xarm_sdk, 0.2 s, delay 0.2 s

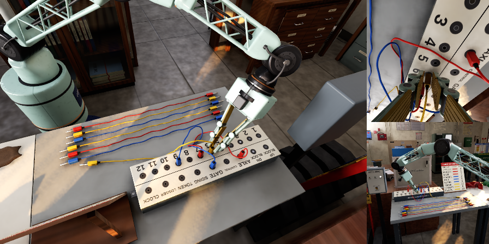R 639 -706 99, -49 -13 -86, 26 -97 0, 19. Base. Camera 361 -997 700, 27 56 -79, 92 -38 5
arm.set_servo_cartesian([639.0, -705.5, 98.6, -179.7, 30.2, 15.0])
arm.set_gripper_position(92)
base.move(0.0, 0.0, 0.0)

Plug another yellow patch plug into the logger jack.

arm.set_servo_cartesian([646.2, -700.6, 116.6, -179.8, 30.2, 15.0])
base.move(-0.1, 0.0, 0.0)
